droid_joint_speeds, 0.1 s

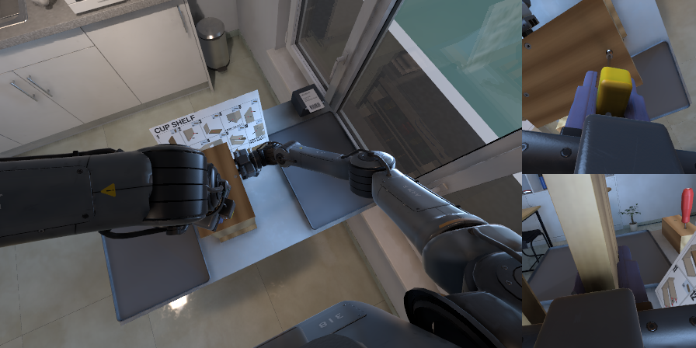R joints 42 20 -84 47 -7 62 37, 506 11 220, 3 100 1, 100 -3 0, 20. L joints 122 11 -116 126 -56 14 71, 329 33 438, 0 0 -100, -76 65 0, 26. Torso joints 658. Base. Camera 209 -21 963, 30 -13 -94, -40 -92 0

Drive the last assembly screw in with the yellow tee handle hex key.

[0.00, 0.00, 0.00, 0.01, 0.00, 0.00, 0.00, 1.00, -0.10, 0.01, 0.10, -0.02, -0.16, -0.03, 2.04, 1.00, -0.001, 0.000, 0.000, 0.00]
